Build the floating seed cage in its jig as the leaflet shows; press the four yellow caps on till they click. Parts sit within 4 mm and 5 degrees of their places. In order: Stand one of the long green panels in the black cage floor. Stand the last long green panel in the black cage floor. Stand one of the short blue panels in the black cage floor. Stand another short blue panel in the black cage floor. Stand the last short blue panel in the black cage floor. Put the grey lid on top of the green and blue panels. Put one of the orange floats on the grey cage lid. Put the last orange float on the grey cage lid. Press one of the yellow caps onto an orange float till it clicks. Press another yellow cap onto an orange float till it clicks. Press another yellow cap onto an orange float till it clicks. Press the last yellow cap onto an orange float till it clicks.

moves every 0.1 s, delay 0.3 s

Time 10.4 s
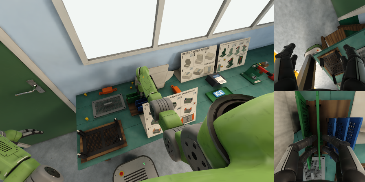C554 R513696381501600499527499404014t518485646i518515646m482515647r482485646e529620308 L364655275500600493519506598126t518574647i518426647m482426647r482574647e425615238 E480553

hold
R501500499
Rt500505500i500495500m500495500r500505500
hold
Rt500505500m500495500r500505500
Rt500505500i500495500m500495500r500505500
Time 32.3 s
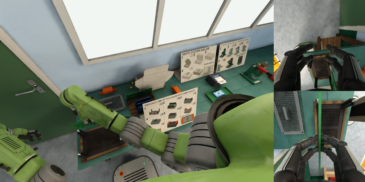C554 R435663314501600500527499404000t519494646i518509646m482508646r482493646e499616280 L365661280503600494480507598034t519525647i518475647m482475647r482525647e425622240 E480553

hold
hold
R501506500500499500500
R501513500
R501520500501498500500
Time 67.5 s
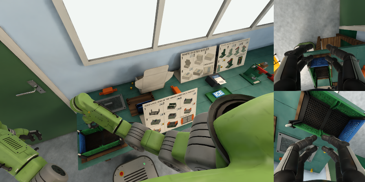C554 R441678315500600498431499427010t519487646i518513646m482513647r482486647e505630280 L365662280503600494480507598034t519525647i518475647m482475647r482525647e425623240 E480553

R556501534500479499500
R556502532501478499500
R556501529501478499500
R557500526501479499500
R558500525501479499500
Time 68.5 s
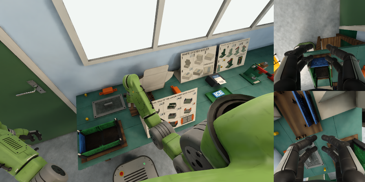C554 R505678351500600499508499400010t519487646i518513646m482513647r482486647e531631282 L365662280503600494480507598034t519525647i518475647m482475647r482525647e424623240 E480553

R532513508500490499500
R516522502500496499500
R506523500
R501517499
R500509499
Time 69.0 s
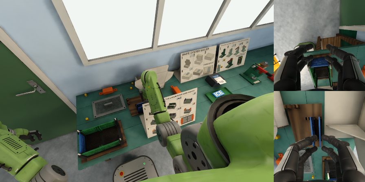C554 R521683357501600499527499404010t519487646i518513646m482513647r482486647e536631283 L365662280503600494480507598034t519525647i518475647m482475647r482525647e424623240 E480553

Re501497498
hold
hold
hold
R501500499
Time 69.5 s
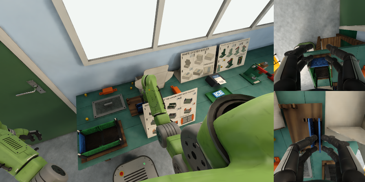C554 R522688357501600500527500404010t519487646i518513646m482513647r482486647e536632282 L365662280503600494480507598034t519525647i518475647m482475647r482525647e424623240 E480553

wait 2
R501503499
R501508499
R501516499
R501522499
R501518499
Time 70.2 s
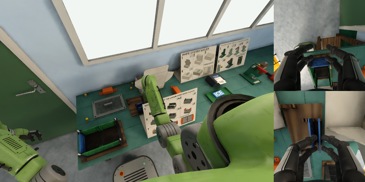C554 R522689356501600500527499404010t519487646i518513646m482513647r482486647e537633282 L365662280503600494480507598034t519525647i518475647m482475647r482525647e424623240 E480553

R502511499
R501505499
hold
hold
hold
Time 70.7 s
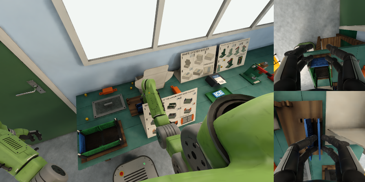C554 R522697356501600500527499404010t519487646i518513646m482513647r482486647e537635281 L365662280503600494480507598034t519525647i518475647m482475647r482525647e424623239 E480553

Rt500504500i500496500m500495500r500506500
R501500499
Rt500504500i500496500m500495500
Rt500504500i500495500m500494499r500506499
Rt500501500i500499500m500498499r500502499
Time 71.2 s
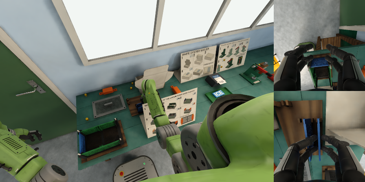C554 R522697356501600500527500404005t519490646i518511646m482510647r482490647e537635281 L365662280503600494480507598034t519525647i518475647m482475647r482525647e424623240 E480553

Rt500509496i500487494m500485493r500515493
Rt500517490i500475485m500473484r500527484
Rt500523486i500467478m500465477r500535477
R501496499i500468480
R501490499m500467479
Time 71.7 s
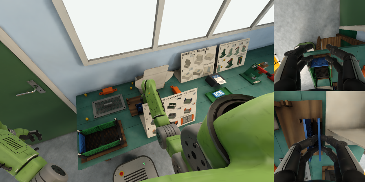C554 R522698356501600500527500404000t519492646i518508646m482508646r482492646e537635281 L365662280503600494480507598034t519525647i518475647m482475647r482525647e424623240 E480553

R501478500r500533479
R500463500
R493452500500503500500
R482449500500508500500
R468450499499516500500
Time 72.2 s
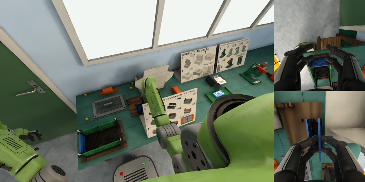C554 R522686356501600500526500404000t519493645i518508645m482508646r482493646e537633281 L365662280503600494480507598034t519525647i518475647m482475647r482525647e424623239 E480553

R453451496499525500500
R446460491499531500500
R446473486500533500500
R450486479500533500500
R455495471499533501500
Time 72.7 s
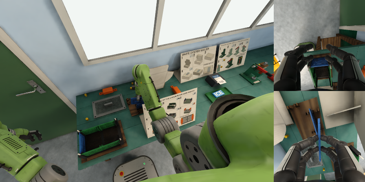C554 R503663354501600500492500400000t519493645i518508645m482508646r482493646e529623287 L365662280503600494480507598034t519525647i518475647m482475647r482525647e424623240 E480553

R462500464499533501500
R468501458500534501500
R474500451500534501500
R478499445499533501500
R483499441499531501500
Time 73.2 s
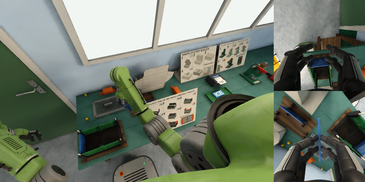C554 R476660333501600500430501428000t519493645i518508645m482508646r482493646e522626283 L365662280503600494480507598034t519525647i518475647m482475647r482525647e425623239 E480553

R488501443499528500500
R494505455499522500500
R498509475499512500500
R501509490499505501500
hold
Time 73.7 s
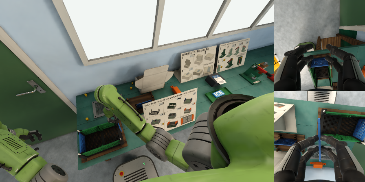C554 R467662307501600500405501470000t519493645i518508645m482508646r482493646e526627270 L365662280503600494480507598034t519525647i518475647m482475647r482525647e424623240 E480553

Re505480497
hold
hold
hold
hold
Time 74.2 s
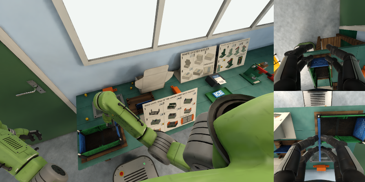C554 R467663305500600499404500473000t519493645i518508645m482508646r482493646e527629268 L365662280503600494480507598034t519525647i518475647m482475647r482525647e425623240 E480553

hold
hold
Re504479497
Re504479497
Re504479497
Re504479497
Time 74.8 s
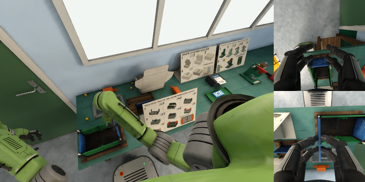C554 R467663305500600499404500472000t519493645i518508645m482508646r482493646e527629268 L365662280503600494480507598034t519525647i518475647m482475647r482525647e424623240 E480553

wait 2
R502506499
R502513499e503506498
R502520498e506507497
R502525498499500501500e506511497 Le499500500
R502524499
R502519500
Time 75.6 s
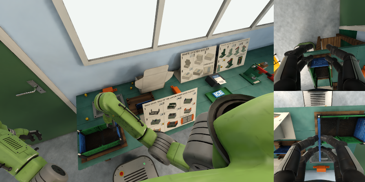C554 R467669305500600499404500472000t519493645i518508645m482508646r482493646e528631267 L365662280503600494480507598034t519525647i518475647m482475647r482525647e425623240 E480553

R503517500
R503518500
R502520499
R501523498
R502530498
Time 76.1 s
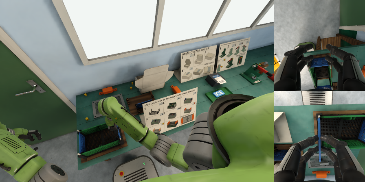C554 R468678305499600498404499472000t519493645i518508645m482508646r482493646e530636266 L365661280503600494480507598034t519525647i518475647m482475647r482525647e424622240 E480553

R502533498
R502526499
R502515500
R502506500
R502502499
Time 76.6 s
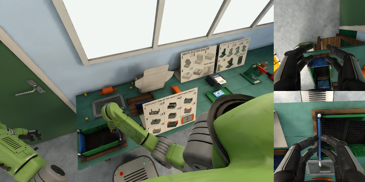C554 R468693305500600498404499473000t519493645i518508645m482508646r482493646e531641265 L365661280503600494480507598034t519525647i518475647m482475647r482525647e425622240 E480553

hold
R502502499500500500500
hold
Rt500516492i500475486m500474486r500525486
Rt500506497i500491496m500490496r500509496
Rt500499500i500501500m500501500r500499500
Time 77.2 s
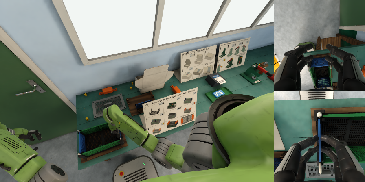C554 R467695305499600499404498473001t519492646i518509646m482509646r482492646e532641265 L365661280503600494480507598034t519525647i518475647m482475647r482525647e424622240 E480553

Rt500499500i500501500m500501500r500499500
Rt500498500i500502500m500502500r500499500
Rt500498500i500502500m500502500r500498500
Rt500497500i500502500m500502500r500497500
Rt500498500i500502500
Rt500499500i500501500r500499500
Rt500499500i500501500m500502500r500497500
Rt500498501
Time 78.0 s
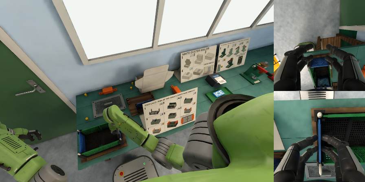C554 R468696305499600498404499473009t519488646i518513646m482512646r482488646e532642265 L365661280503600494480507598034t519525647i518475647m482475647r482525647e425622240 E480553

hold
Ri500501501
Rt500499500
hold
R501498499t500501500i500499500m500499500r500501500
R501493500t500501500
R501486502500499500500
R504473511500494500500
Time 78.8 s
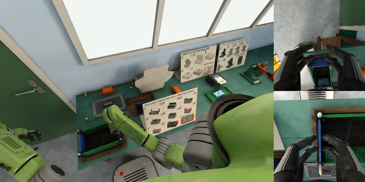C554 R468696305499600498404499473012t519486646i518514647m482514647r482486646e532642265 L365661280503600494480507598034t519525647i518475647m482475647r482525647e424622240 E480553

R508461523500488500500
R515457540500479500500
R521460553500471499500
R526471557501467499500
R530483555501465499500
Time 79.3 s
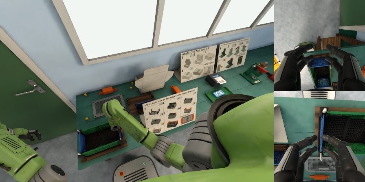C554 R470683312499600498408498460010t519487646i518513647m482513646r482487646e529636270 L365661280503600494480507598034t519525647i518475647m482475647r482525647e424622240 E480553

R534491550501464500500
R538495546501464500500
R542498540501464499500
R545500536501465499500
R549506532501465500500
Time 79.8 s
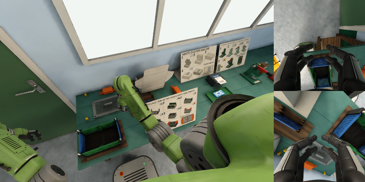C554 R489671344500600498455498411010t519487646i518513647m482513646r482487646e527626282 L365661280503600494480507598034t519525647i518475647m482475647r482525647e425622239 E480553

R550514528501465500500
R544526521502470499500
R535534514502477499500
R521529507501487500500
R509519502501495500500
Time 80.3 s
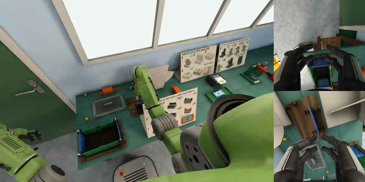C554 R512675361500600499511499401010t519487646i518513647m482513646r482487646e533624289 L365661280503600494480507598034t519525647i518475647m482475647r482525647e424622240 E480553

R502509499
hold
hold
hold
hold
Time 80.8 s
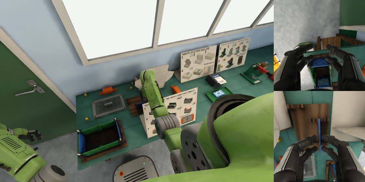C554 R520686364501600500527500404010t519487646i518513647m482513646r482487646e535627289 L365661280503600494480507598034t519525647i518475647m482475647r482525647e424622239 E480553

hold
hold
R501504499500499500500
R501509498
R500517498
R500522499
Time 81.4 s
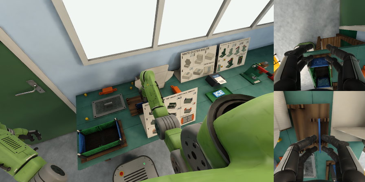C554 R520688364501600500528500404010t519487646i518513647m482513646r482487646e535627289 L365661280503600494480507598034t519525647i518475647m482475647r482525647e424622239 E480553

R500519499
R501512499
R501505499500500500500
hold
hold
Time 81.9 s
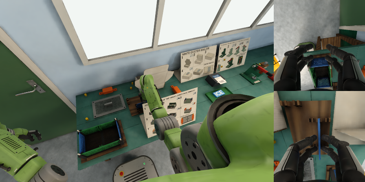C554 R519696364501600500528500404010t519487646i518513647m482513646r482487646e535630289 L365661280503600494480507598034t519525647i518475647m482475647r482525647e424622239 E480553

hold
Rt500502500i500497500m500498500r500502500
Rt500505500i500495500m500495500r500505500
Ri500495500
Rt500505500i500495500m500495500r500505500
Rt500499500i500499500m500499500r500502500
Rt500509496i500486493m500487494r500513494
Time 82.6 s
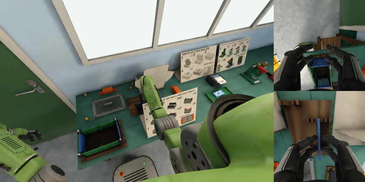C554 R519697364501600500528499404005t519490647i518511647m482511647r482489647e535630289 L365661280503600494480507598034t519525647i518475647m482475647r482525647e424622239 E480553

Rt500518491i500474485m500475486r500525486
Rt500525486i500466478m500466478r500533478
Rm500468479
R501494499
R501487499t500522487r500531480
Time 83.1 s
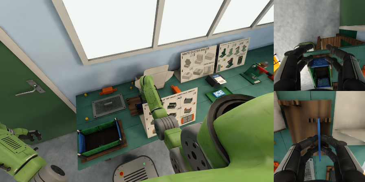C554 R519697364501600500528499404000t519493646i518508646m482508646r482492646e535630289 L365661280503600494480507598034t519525647i518475647m482475647r482525647e424622239 E480553

R501474498
R499463496500501500500
R489455494500505500500
R477453489500511500500
R462453482499518500500
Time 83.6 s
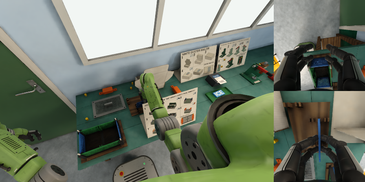C554 R519687363501600500527500404000t519493646i518508646m482508646r482492646e535628288 L365661280503600494480507598034t519525647i518475647m482475647r482525647e424622239 E480553

R451455475499523500500
R446464470499526500500
R445475468499527500500
R447487466499527500500
R449495464499527501500e482497492
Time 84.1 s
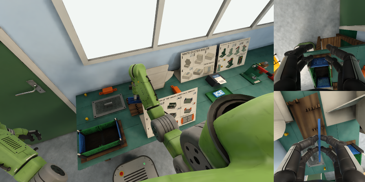C554 R498663352501600501493501400000t519493646i518508646m482508646r482492646e528621286 L365661280503600494480507598034t519525647i518475647m482475647r482525647e424622240 E480553

R452500462499527501500e484498491
R454502460499527501500e484500491
R456508458500527501500
R457512456500527501500
R459517454499527501500
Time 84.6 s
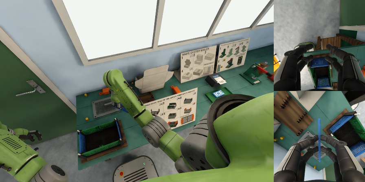C554 R467661329501600499442500419000t519493646i518508646m482508646r482492646e519621281 L365661280503600494480507598034t519525647i518475647m482475647r482525647e425622240 E480553

R461518452499527501500
R464513451500527501500
R468507451500525501500
R476503460500520501500
R485501472499514501500e492500493
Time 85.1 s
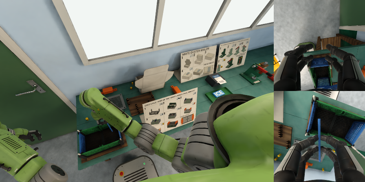C554 R446669307501600499412501452000t519493646i518508646m482508646r482492646e511628275 L365661280503600494480507598034t519525647i518475647m482475647r482525647e425622240 E480553

R493500485499507501500
hold
R501500500
hold
hold
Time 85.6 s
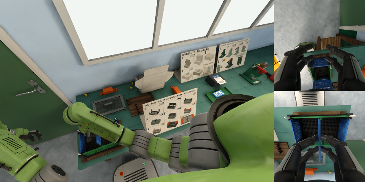C554 R437671294501600499404500473000t519493646i518508646m482508646r482492646e507629271 L365662280503600494480507598034t519525647i518475647m482475647r482525647e425623240 E480553

hold
hold
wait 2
R502505499500500501500
R502511498
R501514498500499501500
